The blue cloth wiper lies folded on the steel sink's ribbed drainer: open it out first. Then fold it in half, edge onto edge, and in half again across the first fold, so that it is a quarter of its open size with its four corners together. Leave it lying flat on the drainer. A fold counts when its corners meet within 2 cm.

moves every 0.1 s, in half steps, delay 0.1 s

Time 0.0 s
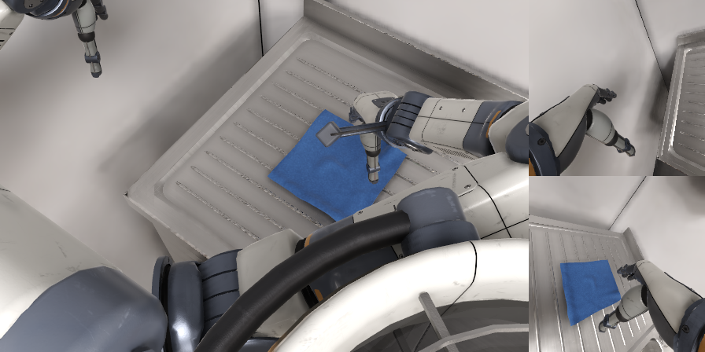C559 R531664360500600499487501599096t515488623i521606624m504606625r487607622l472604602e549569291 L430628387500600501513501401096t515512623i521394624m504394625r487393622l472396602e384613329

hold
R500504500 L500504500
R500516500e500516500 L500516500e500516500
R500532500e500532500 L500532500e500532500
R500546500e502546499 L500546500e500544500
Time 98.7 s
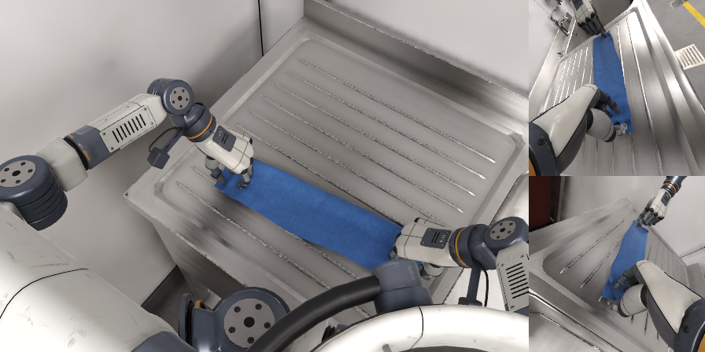C559 R550703322501600501414500551010t515529625i515565626m506544574r490540566l479539559e555623258 L473702367491600502405491530012t515472624i515434625m507456574r490460566l479461559e413641328

hold
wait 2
Ri500502500
L498504501
L498504501501500497500
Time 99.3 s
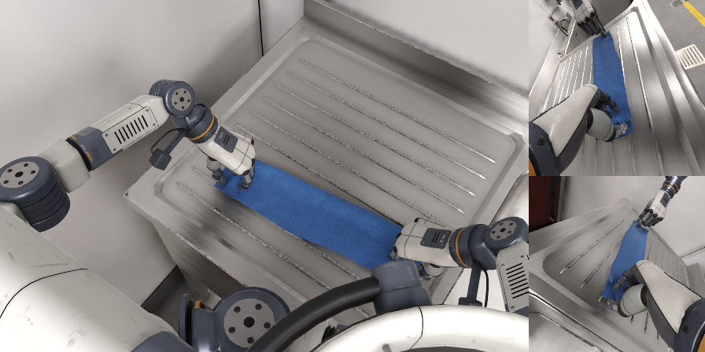C559 R550703322501600501414500551010t515529625i515565626m506544574r490540566l479539559e555623258 L473703367491600503405491530012t515472624i515434625m507456574r490460566l479461559e413641328

L500504500
Ri499501500 L496504501500500500500
L489502505
L482502510
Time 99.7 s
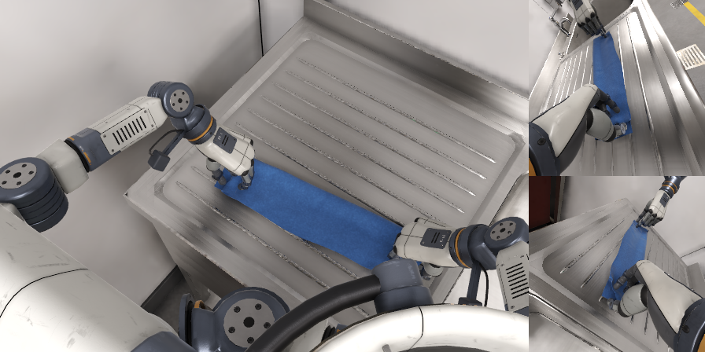C559 R550703322501600501414500551010t515529625i515565625m506544574r490540566l479539559e555623258 L473703367493600503405492530012t515472624i515434625m507456574r490460566l479461559e412642328

L482502513
L480500514
L477500513
Ri500499500 L477502513i501502500
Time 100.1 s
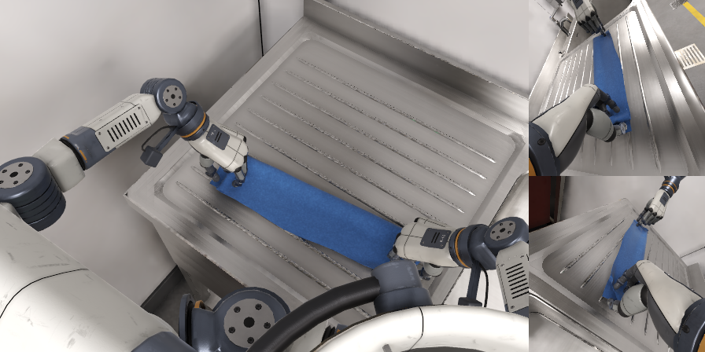C559 R550703322500600501414500551011t515529625i515566626m506544574r490540566l479539559e555623258 L469703370492600502405492530013t515472624i515432626m507456575r490460566l479461559e411642329

L479502515i501504499
R502504499i500496500 L477502516i501506499
Ri501494499 L476500514i501508498
Ri501492499 L476500514i501510498
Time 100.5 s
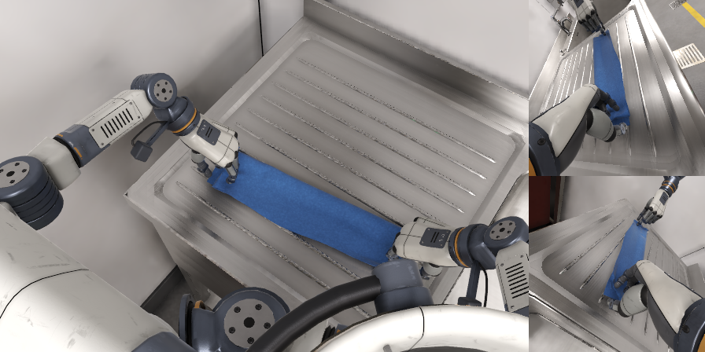C559 R550703322500600501414499550012t515529625i514570626m506544574r490540566l479539559e555623258 L466703372493600502405493531015t515472624i515428626m507456575r490460566l479461559e410641329

Ri501490498 L474502515i501512498
Ri502488498 L475502517i501514497
Ri502489498 L477500516i500512497
Ri501493498 L487498509i500505499
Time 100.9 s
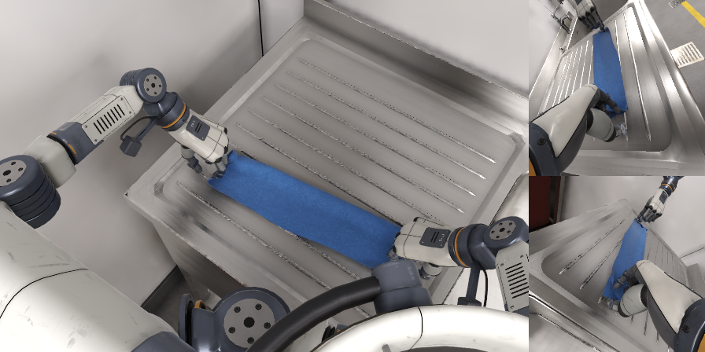C559 R550703322500600501414500550010t515529625i515564626m506543574r490540566l479539559e555623258 L460703375492600503405492530010t515472624i516437625m507456575r490460566l479461559e410641329

Ri500497499 Li499497501
Ri499500500 Li499494502
Ri499502501 Li499494502
Ri499503501
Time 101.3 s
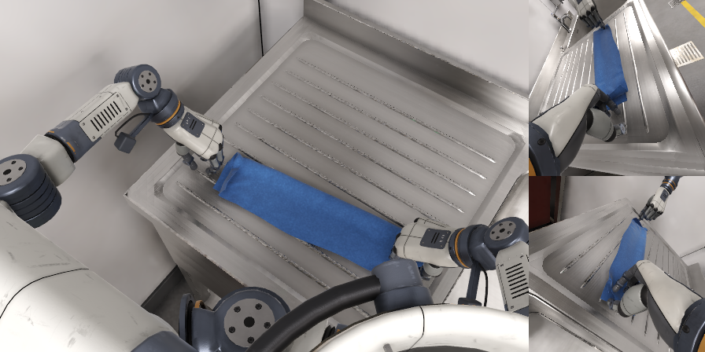C559 R550703322501600501414500551006t515529625i516558624m506543574r490540566l479539559e555623258 L459703376492600503405492530009t515472624i515438625m507456575r490460566l479461559e410641329

Ri499504501 Li500498500
Ri499505501 L500502500
Ri499506501 L500500500500498500500t500503500i500496500
Ri499506501 L504486502500482500500t500504500
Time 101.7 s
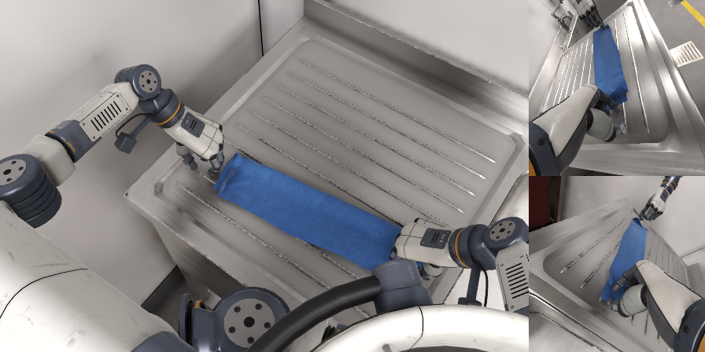C559 R550703322501600501414500551007t515529625i516560624m506544574r490540566l479539559e555623258 L459703376492600503405492530011t515472624i515435625m507456575r490460566l479461559e410641329

Ri499506501 L505470504499464498500
Ri499506501 L512464504501452497500
Ri499506501 L522468500499448496500
L534476496499444496500e461480503
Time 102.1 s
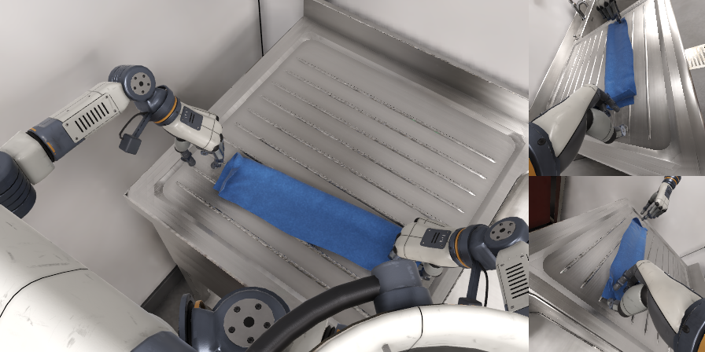C559 R550703322501600501414500551009t515529625i515563625m506544574r490540566l479539559e555623258 L460698376492600501401492508016t515476624i515431626m507456575r490460566l479461559e399640330

Ri499505501 L540484494499440496500
L541492493501438494500
L543496492502436496500
L542502490501440497500e517484503
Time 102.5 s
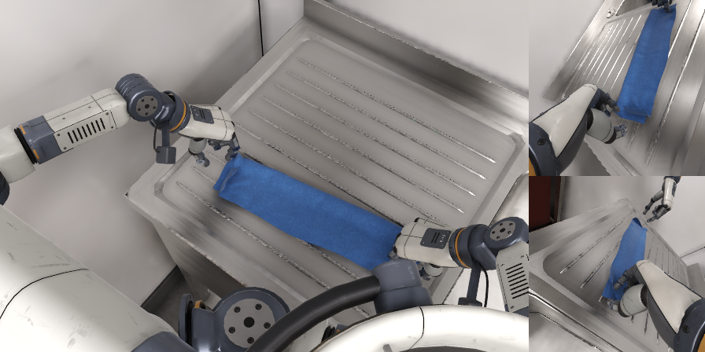C559 R550703322501600501414500551010t515529625i515565625m506544574r490540566l479539559e555623258 L468694375496600499406496465017t515476624i515431626m507456575r490460566l479461559e393635331

Ri499503501 L544506489501444497500e526510499
L540516492501446497500e537532497
L533524494502448499500e538544491
L521528495500456500500e534546489
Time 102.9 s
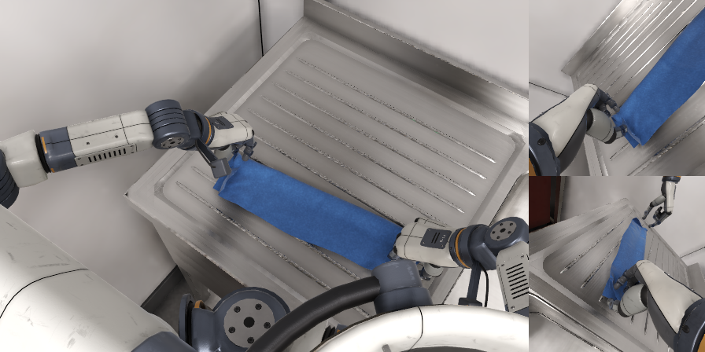C559 R550703322501600501414500551010t515529625i515565626m506544574r490540566l479539559e555623258 L477695373498600499429498430017t515476624i515431626m507456575r490460566l479461559e399636331

L509526499500468500500e522536490
Ri500502500 L503518501500482500500e513522494
L500508500500492500500
L500502500
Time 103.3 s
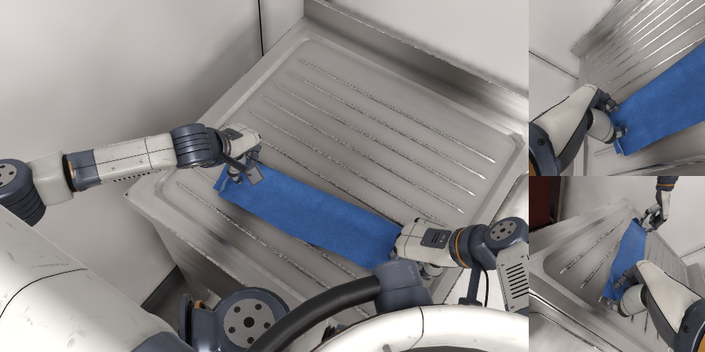C559 R550703322500600501414500551010t515529625i515565626m506544574r490540566l479539559e555623258 L480700373499600498448498414017t515476624i515431626m507456575r490460566l479461559e404644329

hold
Ri499501501
L498502501
L495506503
L495508506
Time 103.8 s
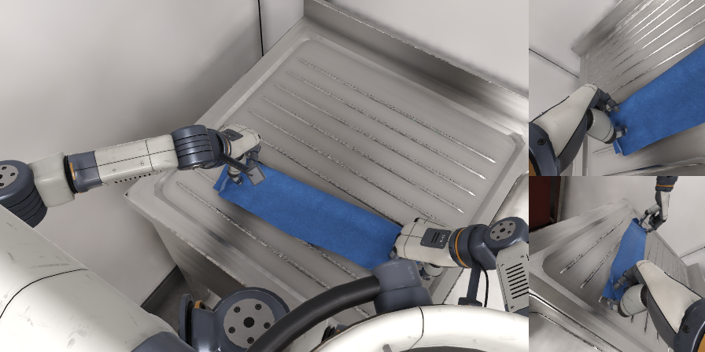C559 R550703322500600501414500551010t515529625i515565626m506544574r490540566l479539559e555623258 L480701373499600498449498414017t515476624i515431626m507456575r490460566l479461559e404644329

L493508507
L493508505
Ri500501500 L497510502
L500510500
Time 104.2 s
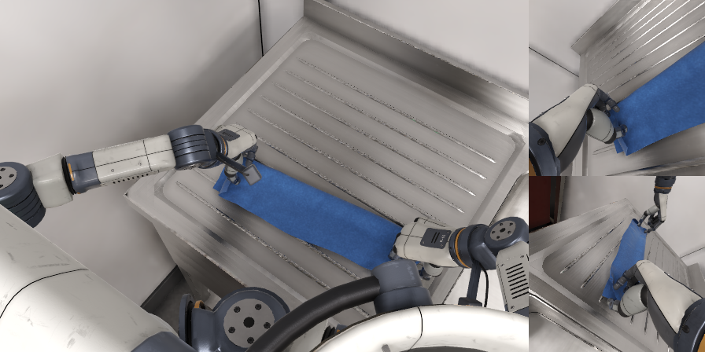C559 R550703322500600501414500551010t515529625i515564626m506544574r490540566l479539559e555623258 L478702374499600498449498414017t515476624i515431626m507456575r490460566l479461559e403645329

L500510500
Ri500501500 L500512500
R500500500500500500500 L500500500i500499500
Li500498500
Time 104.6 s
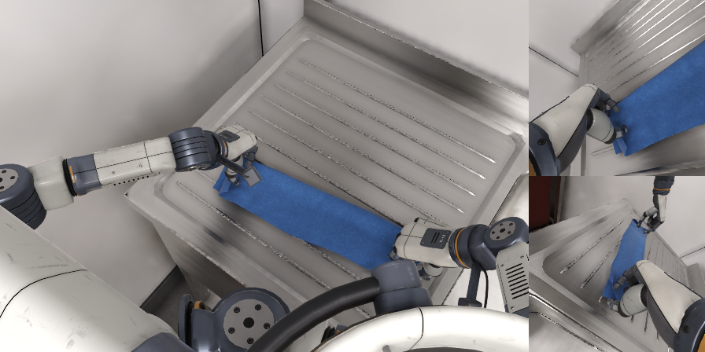C559 R550703322501600501414500551010t515529625i515565626m506544574r490540566l479539559e555623258 L479703374499600499449499414016t515476624i515432625m507456575r490460566l479461559e403646328

Ri499501500 Li500498500
Ri499501499
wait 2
L495500503
L490500510
